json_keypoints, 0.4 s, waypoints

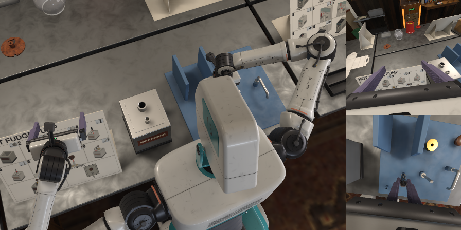R 377 -209 119, 0 0 -100, -7 -100 0, 23. L 404 352 387, 78 -16 -61, -20 -98 0, 128. Base. Camera -189 240 1460, 39 -18 -90, -42 -91 -1
{"right": {"points": [377.1, -209.5, 239.0, 378.6, -188.2, 119.0, 375.4, -230.8, 119.0]}, "left": {"points": [311.1, 371.1, 459.7, 389.6, 279.6, 386.6, 419.0, 424.7, 386.4]}, "base": [0.0, 0.0, 0.000]}

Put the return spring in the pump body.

{"right": {"points": [381.2, -180.6, 331.2, 382.5, -162.4, 211.2, 379.8, -199.1, 211.2]}, "left": {"points": [310.9, 371.2, 459.9, 389.4, 279.7, 386.8, 418.7, 424.8, 386.6]}, "base": [0.1, 0.0, 0.000]}
